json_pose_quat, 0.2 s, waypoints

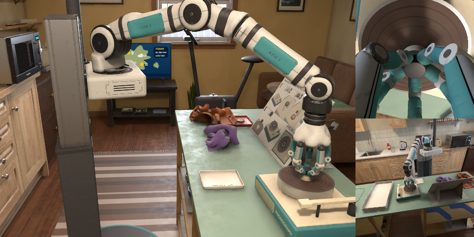R 560 -507 121, 0 0 -100, -65 -76 0, 20, tips 0 -17 145, 17 -5 145, 11 14 145, -10 14 145, -17 -6 145. Base. Camera -49 -1200 573, 27 90 -33, 96 -28 1
{"arm": {"position": [0.560, -0.507, 0.121], "rotation": [0.000, 0.938, -0.346, 0.000], "gripper": 0.020, "thumb": [0.000, -0.017, 0.145], "index": [0.017, -0.005, 0.145], "middle": [0.011, 0.014, 0.145], "ring": [-0.010, 0.014, 0.145], "little": [-0.017, -0.006, 0.145]}, "base": [0.000, 0.000, 0.000]}

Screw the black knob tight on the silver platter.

{"arm": {"position": [0.560, -0.507, 0.123], "rotation": [-0.001, 0.712, -0.702, -0.001], "gripper": 0.006, "thumb": [0.000, 0.006, 0.128], "index": [-0.017, 0.004, 0.118], "middle": [-0.012, -0.013, 0.117], "ring": [0.011, -0.015, 0.116], "little": [0.016, 0.008, 0.117]}}
